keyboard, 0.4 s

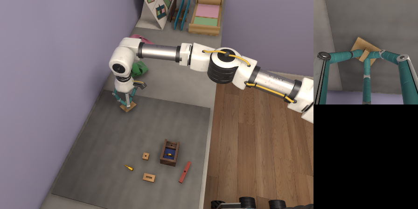R -168 808 607, -9 99 9, -68 0 -73, 7, tips 0 -13 199, 5 7 198, -5 7 197. Camera 846, -3 80 60, 100 3 0

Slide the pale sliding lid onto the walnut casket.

> d19 r19 s15 q4 x7
